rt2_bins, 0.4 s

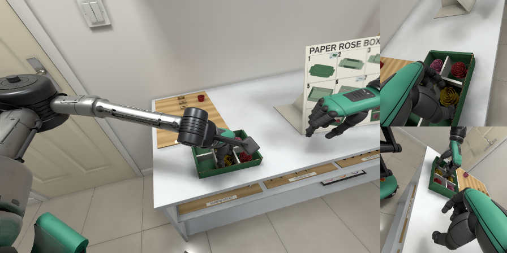R 573 -176 876, -5 13 -99, -31 94 14, 25, tips 14 19 125, 15 75 125, 7 43 74, -10 40 66, -22 40 59. L 455 59 815, -6 -13 -99, -98 21 3, 26, tips 15 -18 125, 15 -74 126, 6 -43 66, -10 -42 58, -22 -40 53. Base. Head 23 29. Camera 194 36 1191, 65 34 -68, 38 -92 -10

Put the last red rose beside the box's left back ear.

0 128 128 128 128 128 128 188 128 128 128 128 128 128 128 128 128 128 128 128 128 128 128 128 128 150 128 128 128 186 128 128 128 128 128 128 128 128 132 128 131 132 127 128 131 128 128 128 128 128
